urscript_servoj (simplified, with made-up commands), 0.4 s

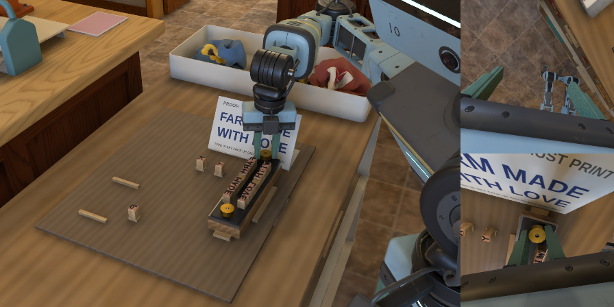R joints 100 92 -64 141 -89 90 149, 329 -371 70, 0 0 -100, -99 17 0, 26. L joints 161 59 -86 108 121 -115 57, 414 308 329, 0 0 -100, 0 -100 0, 110. Torso joints 278. Base. Camera 630 496 737, -20 -78 -59, -97 23 2
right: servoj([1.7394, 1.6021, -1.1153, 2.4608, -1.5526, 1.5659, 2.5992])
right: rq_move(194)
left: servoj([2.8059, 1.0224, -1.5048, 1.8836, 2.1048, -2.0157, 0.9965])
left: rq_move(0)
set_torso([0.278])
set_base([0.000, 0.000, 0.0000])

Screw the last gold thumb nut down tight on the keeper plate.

right: servoj([1.7238, 1.5996, -1.1101, 2.4602, -1.5623, 1.5600, 2.8112])
right: rq_move(158)
set_base([0.000, 0.000, -0.0001])
